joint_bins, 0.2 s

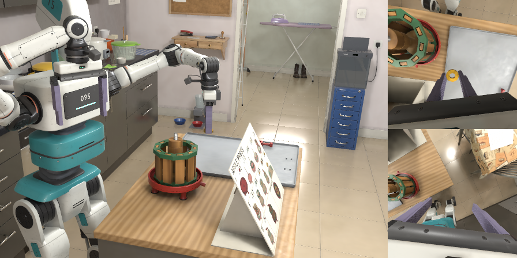R joints 144 45 -102 96 -49 112 -105, 360 -230 1260, 0 0 -100, -34 -94 0, 128. L joints 123 51 -116 89 -70 91 65, 491 323 1075, 1 1 -100, -52 85 0, 38. Torso joints 387. Base. Camera 1248 -1099 1679, -47 81 -35, 86 51 2

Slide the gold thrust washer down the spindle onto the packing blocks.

128 128 128 128 128 128 128 255 133 111 140 132 139 136 130 57 128 128 128 128
